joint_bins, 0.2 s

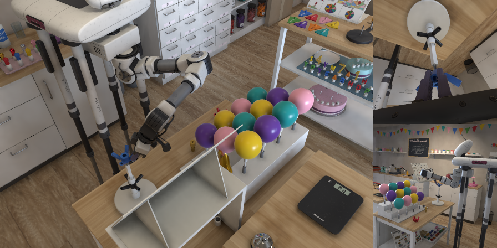R joints -24 105 87 107 48 75 67, 560 -304 1067, -41 -28 -87, 57 -82 0, 11. Torso joints 688. Base. Camera 1250 -767 2004, -47 54 -70, 78 63 -5

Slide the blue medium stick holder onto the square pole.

130 126 132 128 130 128 129 0 128 128 128 128
